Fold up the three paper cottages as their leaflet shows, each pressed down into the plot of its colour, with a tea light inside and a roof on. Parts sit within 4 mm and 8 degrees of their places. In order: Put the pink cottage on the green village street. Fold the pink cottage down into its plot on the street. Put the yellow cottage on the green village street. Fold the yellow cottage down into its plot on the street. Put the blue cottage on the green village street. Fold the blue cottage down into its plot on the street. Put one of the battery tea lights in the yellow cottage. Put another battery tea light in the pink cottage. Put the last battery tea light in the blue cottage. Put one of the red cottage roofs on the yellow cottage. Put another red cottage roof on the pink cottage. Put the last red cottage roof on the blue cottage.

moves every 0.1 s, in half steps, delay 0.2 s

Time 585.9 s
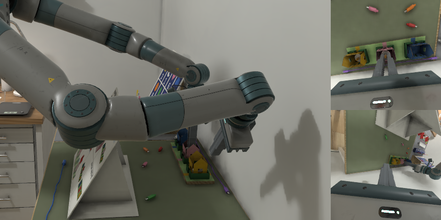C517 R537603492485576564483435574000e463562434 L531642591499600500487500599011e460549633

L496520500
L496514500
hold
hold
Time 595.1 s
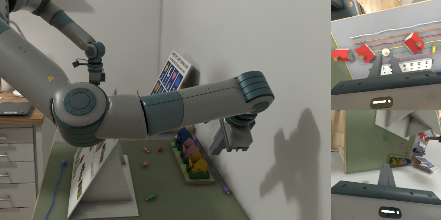C517 R537602493485576564483435574000e463562435 L428641689500600499487501599027e360525710

L498502499
hold
hold
hold
hold
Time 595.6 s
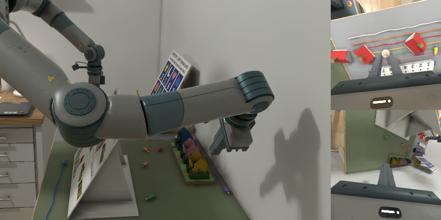C517 R536602493485576564483435574000e463562435 L428643689500600499487501599027e361526710

hold
L500498496
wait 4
L498500499
L498502499
L498508499
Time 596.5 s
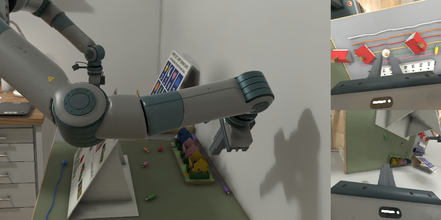C517 R536602493485576564483435574000e463562435 L428643688500600499487501599027e362526710

L499512497502500501503
L499516497
L501520498503500499494
L500522500
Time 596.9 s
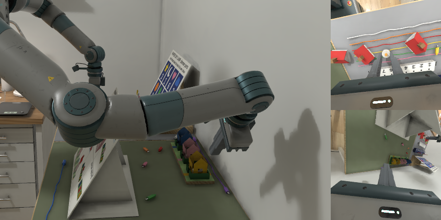C517 R536602493485576564483435574000e463562435 L428644688500600500487500599030e362527710

L500522500e518506499
L498520499500500500500
L498518499
L498514499
